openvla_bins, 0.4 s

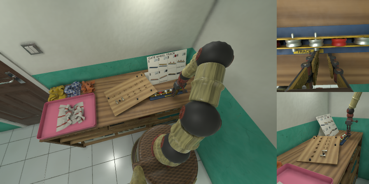R 353 17 1024, -1 53 85, 97 -21 14, 22. Base. Camera 932, 0 -52 -85

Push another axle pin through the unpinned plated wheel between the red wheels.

129 130 114 128 130 128 53 128 128 128
